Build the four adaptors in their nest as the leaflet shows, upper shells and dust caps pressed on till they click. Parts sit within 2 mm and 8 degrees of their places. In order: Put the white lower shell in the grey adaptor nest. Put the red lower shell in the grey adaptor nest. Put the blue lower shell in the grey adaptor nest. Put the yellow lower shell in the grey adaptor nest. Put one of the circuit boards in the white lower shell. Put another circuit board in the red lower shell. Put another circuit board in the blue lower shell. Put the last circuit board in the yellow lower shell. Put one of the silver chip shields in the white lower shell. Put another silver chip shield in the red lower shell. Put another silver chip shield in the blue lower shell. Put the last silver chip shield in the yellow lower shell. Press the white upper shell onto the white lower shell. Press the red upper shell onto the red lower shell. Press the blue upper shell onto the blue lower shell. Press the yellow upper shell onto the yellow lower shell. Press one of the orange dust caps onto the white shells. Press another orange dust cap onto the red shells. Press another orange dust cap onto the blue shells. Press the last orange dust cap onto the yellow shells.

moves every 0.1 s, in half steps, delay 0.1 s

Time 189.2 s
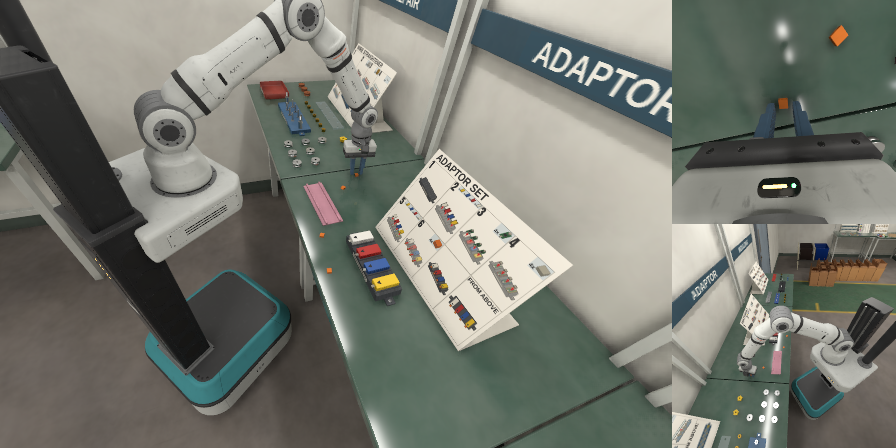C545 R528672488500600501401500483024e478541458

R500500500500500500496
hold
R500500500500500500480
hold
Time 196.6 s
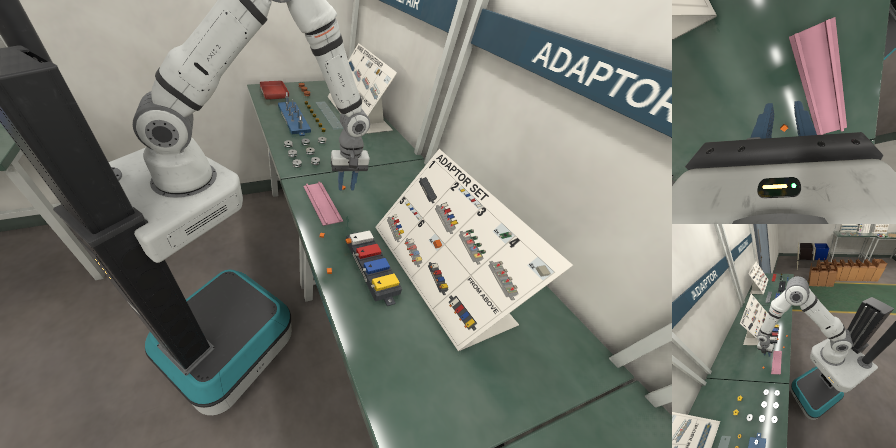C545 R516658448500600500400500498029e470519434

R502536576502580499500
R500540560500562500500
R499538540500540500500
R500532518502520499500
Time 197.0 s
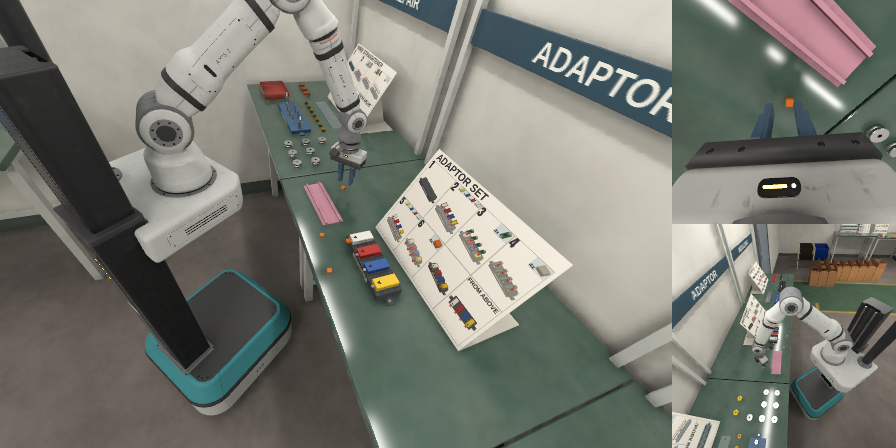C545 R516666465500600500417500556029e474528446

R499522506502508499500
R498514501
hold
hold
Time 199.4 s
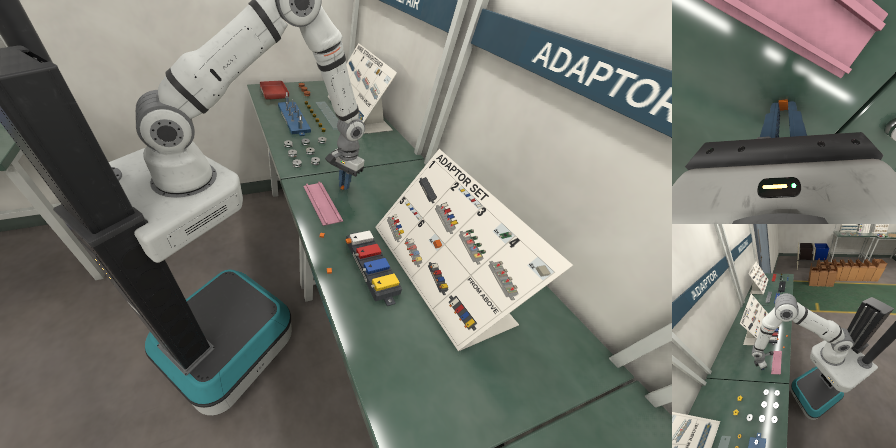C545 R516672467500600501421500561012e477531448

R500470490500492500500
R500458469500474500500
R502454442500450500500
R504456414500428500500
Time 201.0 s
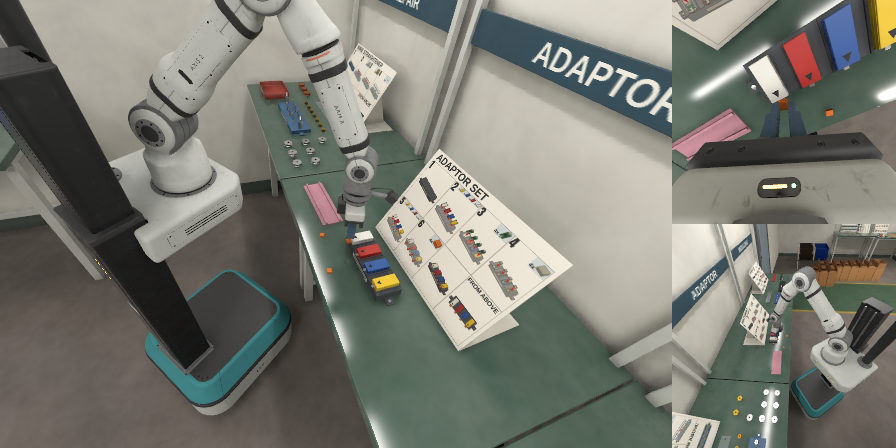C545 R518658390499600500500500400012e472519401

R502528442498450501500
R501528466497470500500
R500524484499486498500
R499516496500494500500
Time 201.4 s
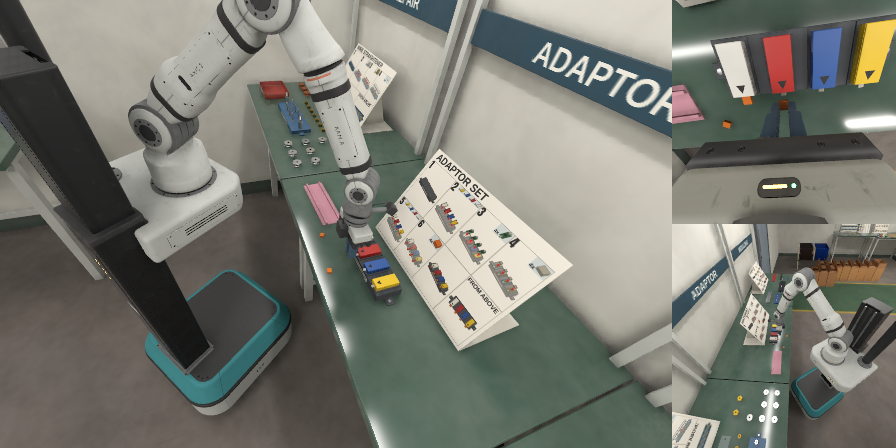C545 R519663379499600500532500405012e474523393

R500510500500498500500
hold
hold
R500500500
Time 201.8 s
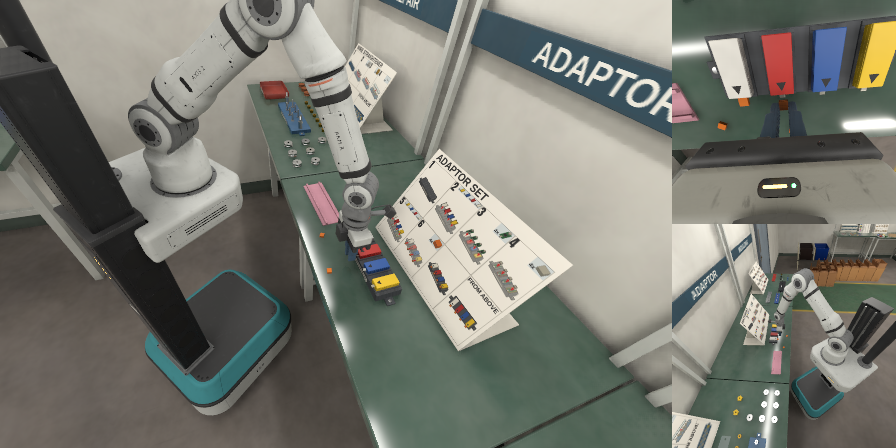C545 R519665379499600500533500406012e476525392

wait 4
R504500502
R505498503
R507498505
R508498504
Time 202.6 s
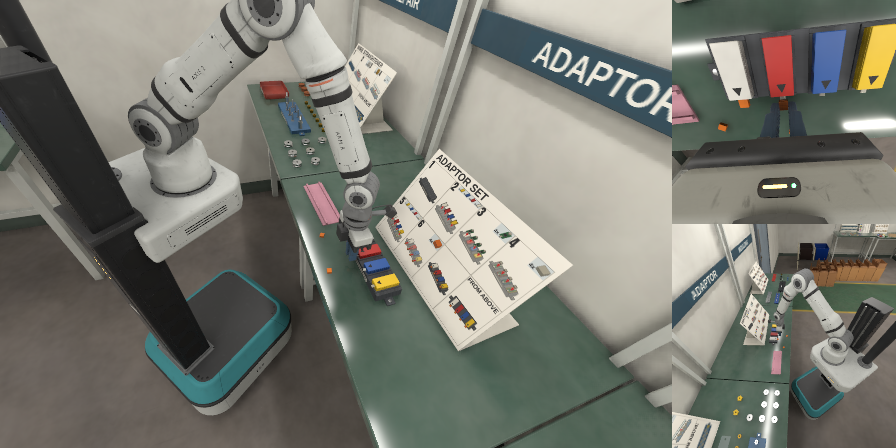C545 R519665379499600500533500406012e476525392

R511500504
R513500503
R511500504
R507500502
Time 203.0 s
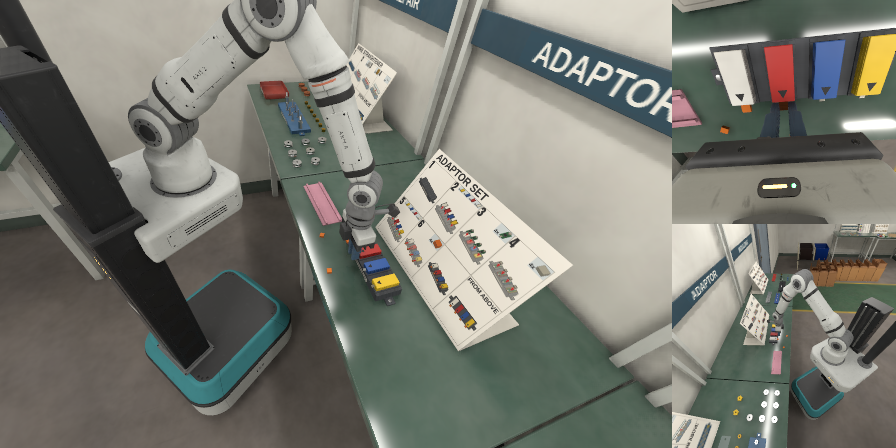C545 R521665380499600500533500406012e477525393

R501500502
R497500500
R496500498
hold
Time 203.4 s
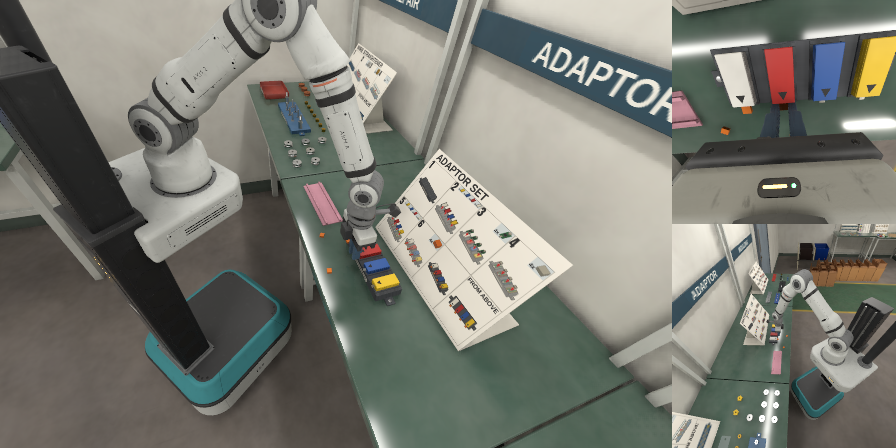C545 R521665380499600500533500406012e477526393

hold
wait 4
R500500500500500500515
R500500500500500500508
hold
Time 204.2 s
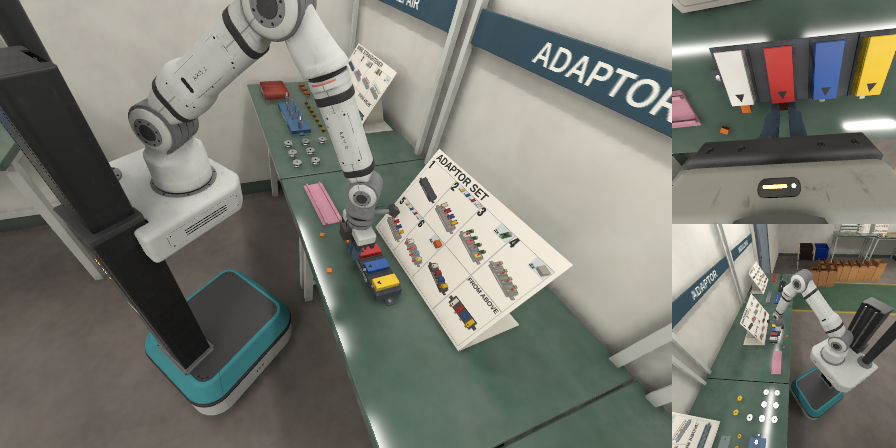C545 R521665380499600500533500406013e477525393

hold
hold
hold
R500490500
R500476500
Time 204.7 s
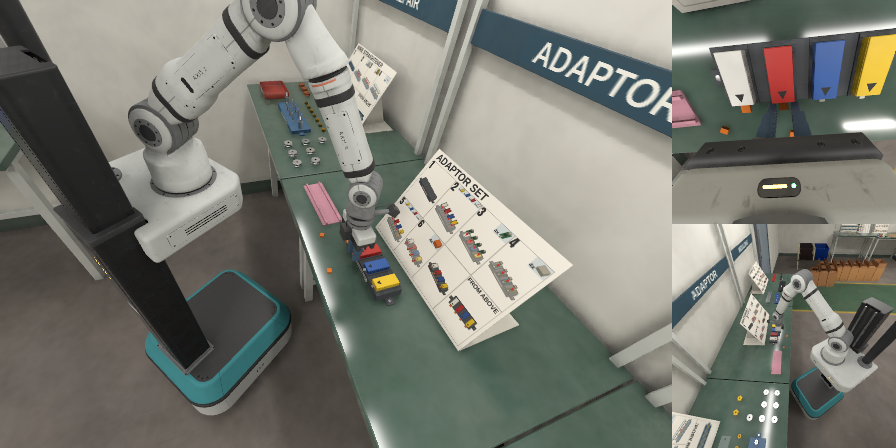C545 R521665380499600500533500406020e477525393

R490460510500488500509
R473448527500466500500
R453456546500440500500
R434480564500416500500
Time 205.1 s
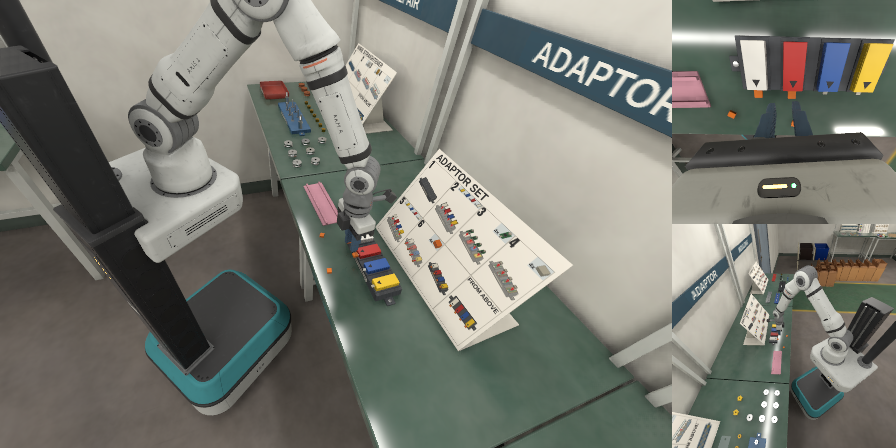C545 R518656384500600500548500412027e471520396

R427508572500406500500
R430528570500410500500
R442542555500424503500
R456552538501444502500
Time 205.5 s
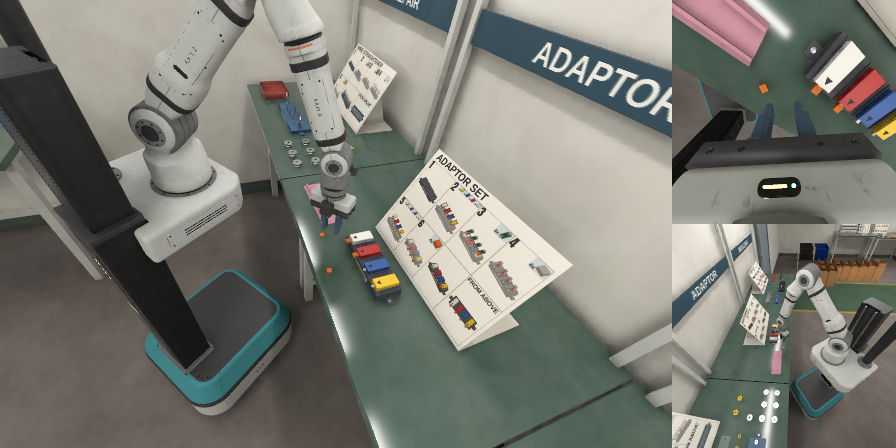C545 R503659398500600499591500459029e467514403

R475550523500466500500
R488540510500486500500
R495526504500496500500
R498516501
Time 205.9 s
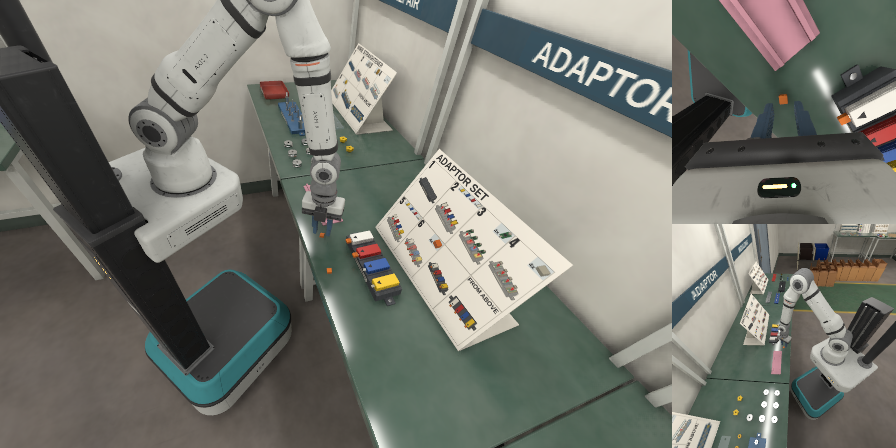C545 R499669403500600499598500480029e473519406

R500508500
hold
hold
hold
hold
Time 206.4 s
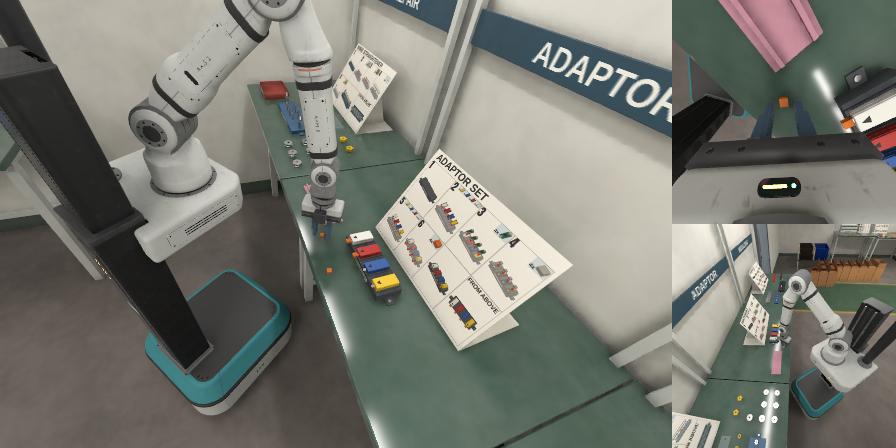C545 R499670403500600499598500480029e475521406

hold
R500504500
R501510502500498500495
R501510502
R500508500
R500504500
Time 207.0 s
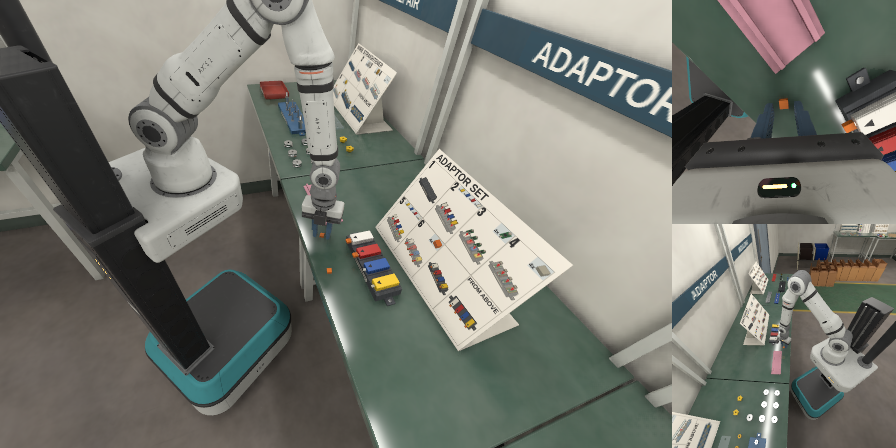C545 R499672403500600499598500481025e476522406

hold
hold
R500500500500500500496
hold
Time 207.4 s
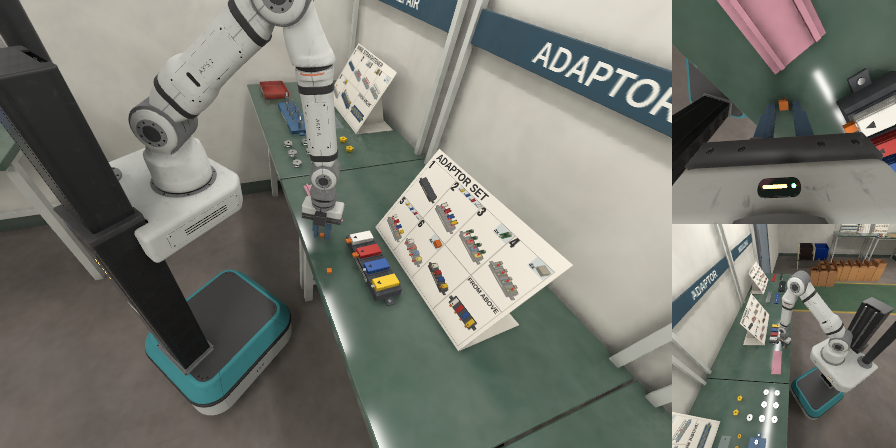C545 R499672403500600499598500481024e477523406

R500500500500500500480
hold
hold
hold
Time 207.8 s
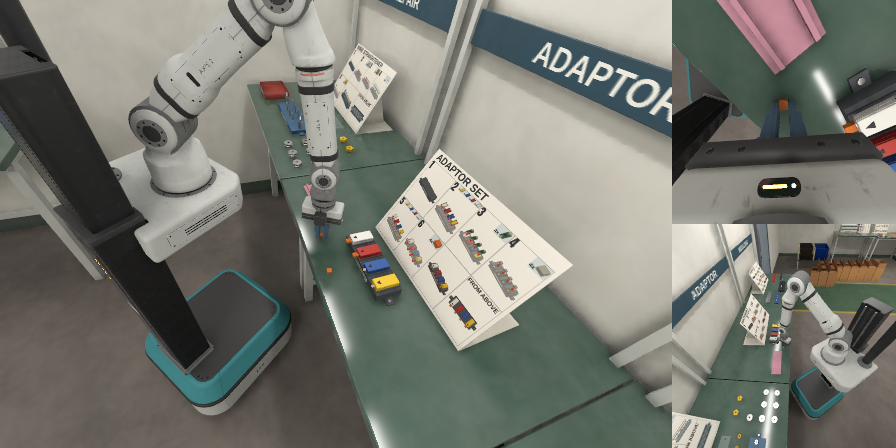C545 R499672403500600499598500481013e477523406

hold
hold
R502486499
R503470495500504500500
R512452480500516500500
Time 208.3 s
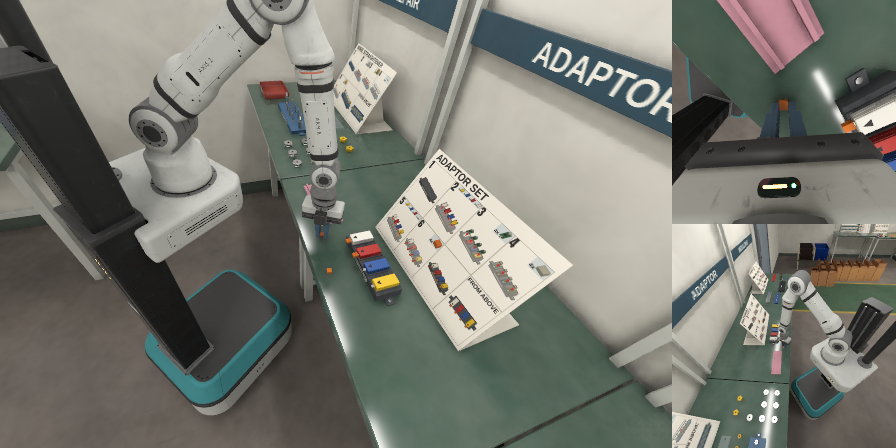C545 R499670403500600499598500480012e476522406

R525442461500532500500
R545446438500552500500
R556456420500566500500
R562472408501574502500
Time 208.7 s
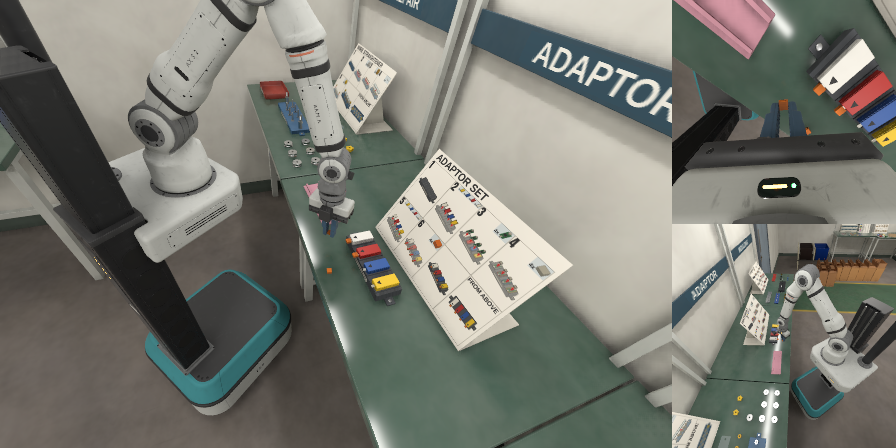C545 R506660393500600499588500453012e469516402

R564486404500576500500
R559500411498572501500
R552512421498562501500
R540526441499548498500
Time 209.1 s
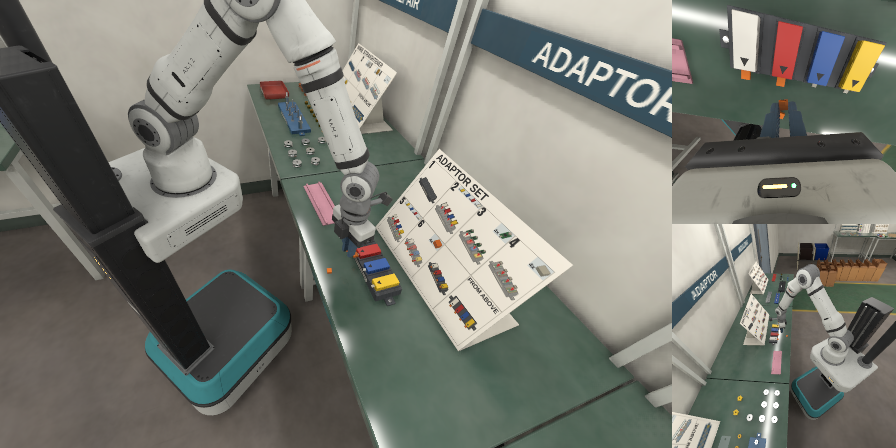C545 R518657374499600500552501415012e470519392

R528534459499534498500
R515532480499518498500
R505524493
R500516500500502500500
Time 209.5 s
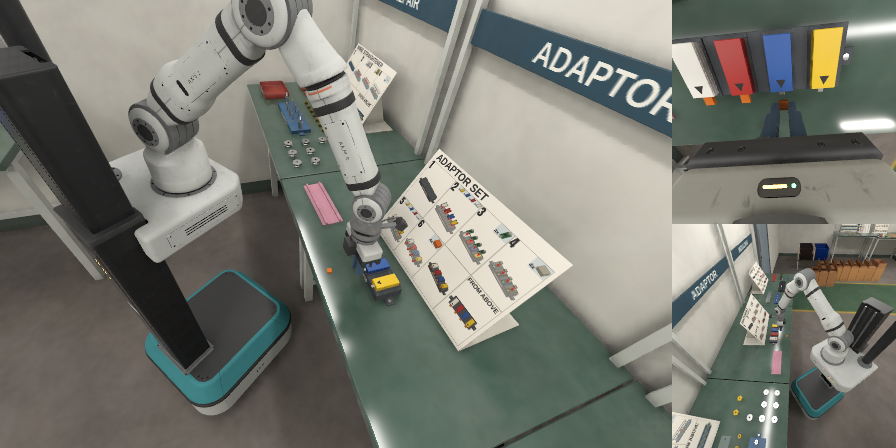C545 R523664366499600500533500406012e475526385

R500508500500500500500
R501504502
hold
R500500500
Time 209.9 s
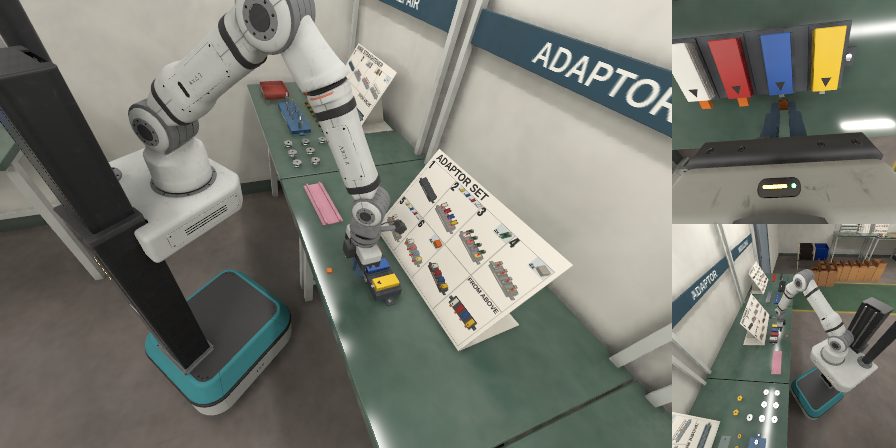C545 R523665366499600500533500406012e476528385

hold
hold
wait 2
R503500503
R505500506
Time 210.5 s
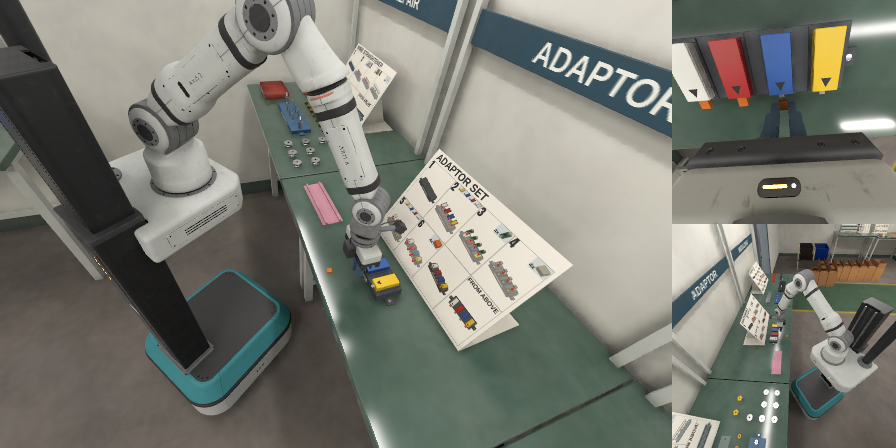C545 R523665366499600500533500406012e476528385

R508500506
R508500504
R510500502
R513500503
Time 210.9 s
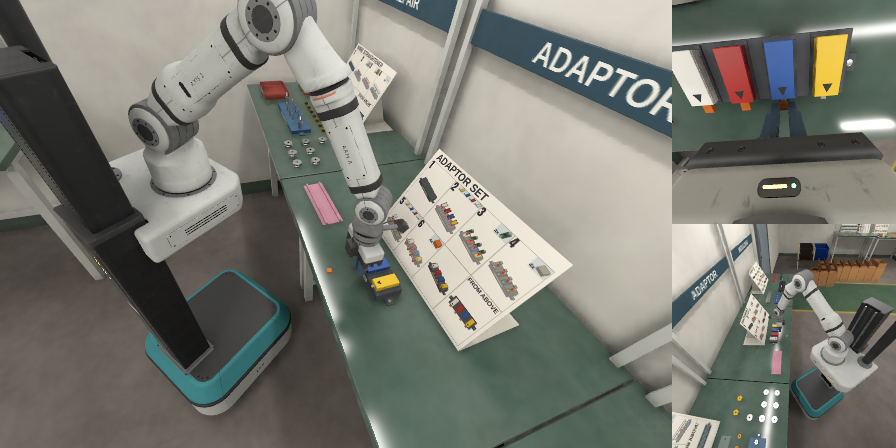C545 R525665367499600500533500406012e477529386

R511498504
R508498504
R503500500
R497500500
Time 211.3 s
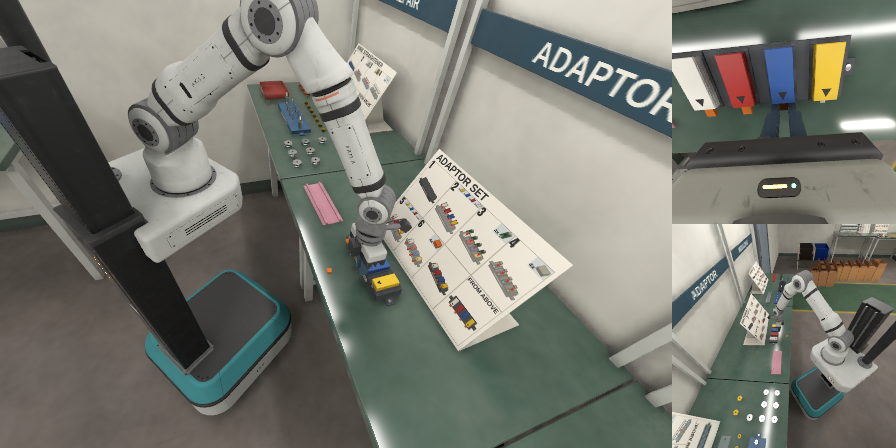C545 R526665368499600500533500406012e478529386

hold
hold
hold
hold
hold
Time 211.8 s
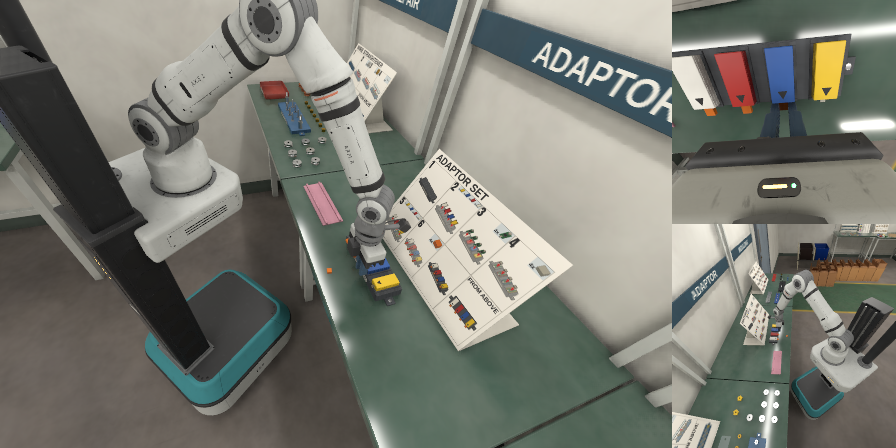C545 R526665368499600500533500406012e477529386

hold
hold
R500500500500500500514
R500500500500500500508
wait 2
R500492500
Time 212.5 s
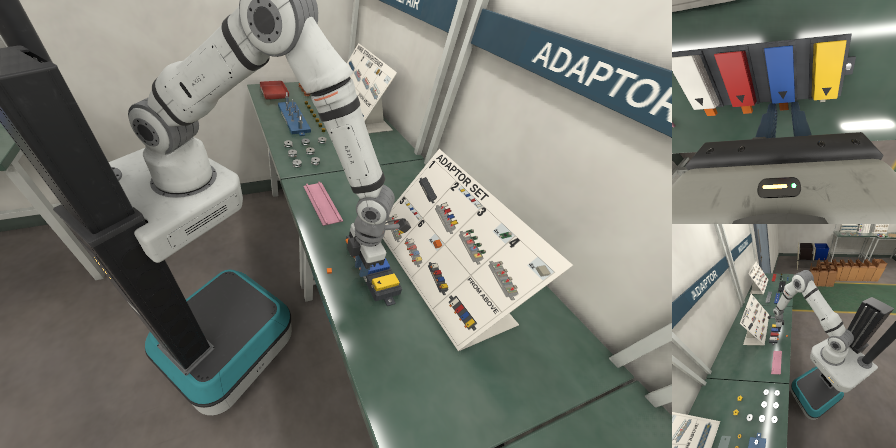C545 R526665368499600500533500406020e477529386

R500480500
R493470501500490500509
R480466501500468500500
R468472503500444500500
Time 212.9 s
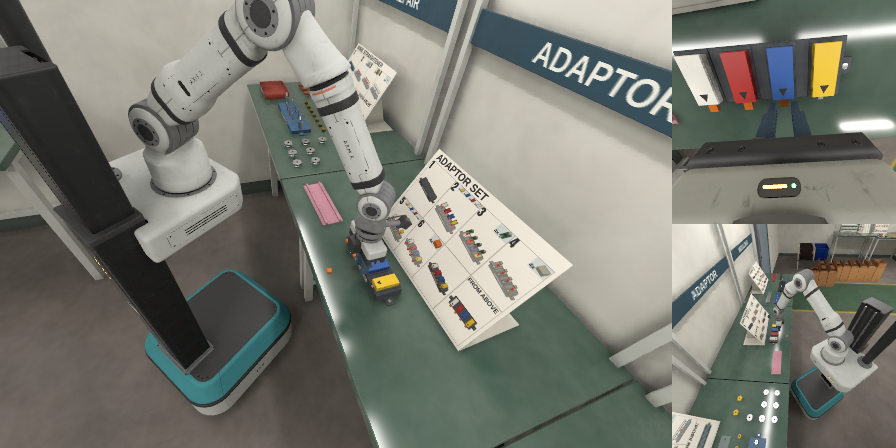C545 R525662368499600500536500407020e475526387

R458484503500424500500
R453500505500410500500
R451510504500406500500
R453518505500408500500
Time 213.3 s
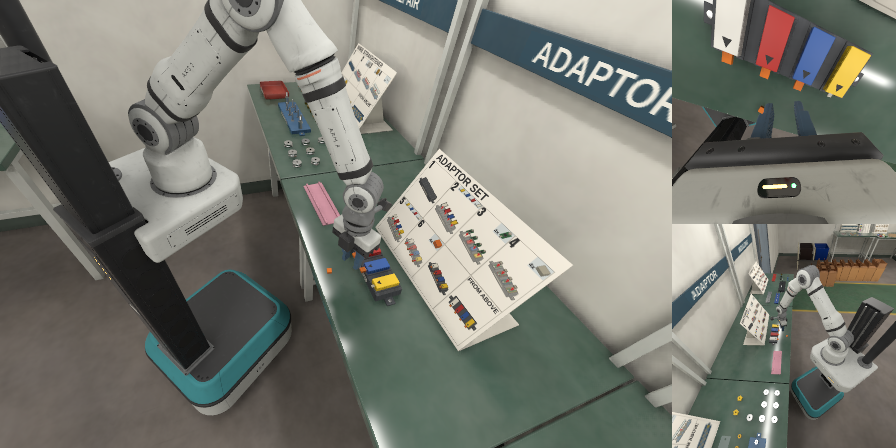C545 R517658368500600499577500436029e470521387

R454524504500414500500
R460530504500426500500
R468534503498444501500
R481534502498464501500
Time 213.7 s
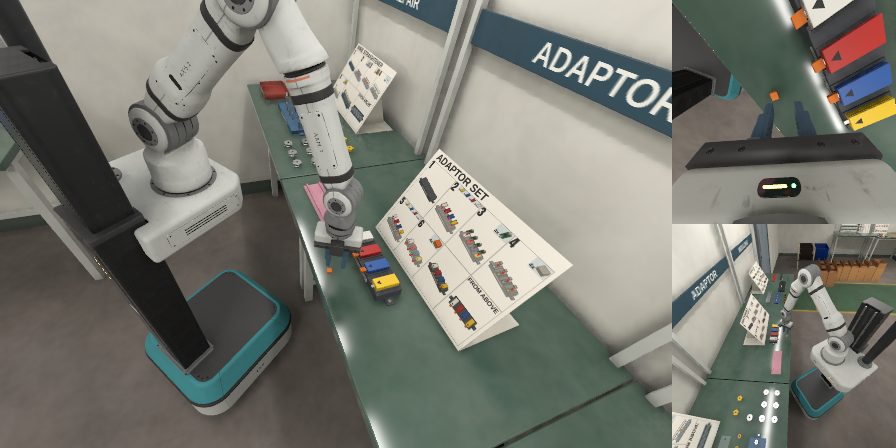C545 R508663370500600500600500493029e469521386

R491530502500482500500
R497520500
R499512498
R500506500500500500500
